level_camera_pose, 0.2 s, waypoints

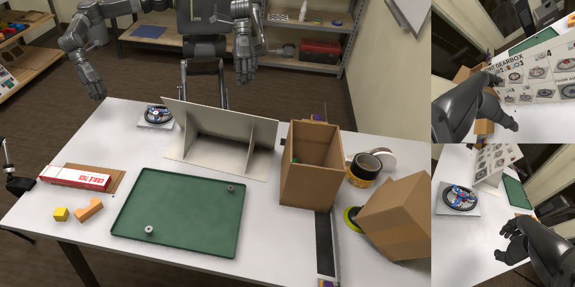R -475 718 1084, 0 100 0, 69 -1 -72, 36, tips 15 21 124, 21 72 125, 4 72 125, -13 73 122, -27 75 109. L 95 566 1003, 0 100 0, -9 0 100, 96, tips 15 12 123, 21 -106 124, 4 -106 125, -13 -107 122, -28 -104 102. Base. Camera 871, 1 67 74, 100 -2 0
R381679521500600500569499428036t500500500i500500500m500500500r500500500l500500500 L524642501500600500491500600096t500500500i500500500m500500500r500500500l500500500 B500500500

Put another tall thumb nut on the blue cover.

L524641501500600500491500600096 B505497511
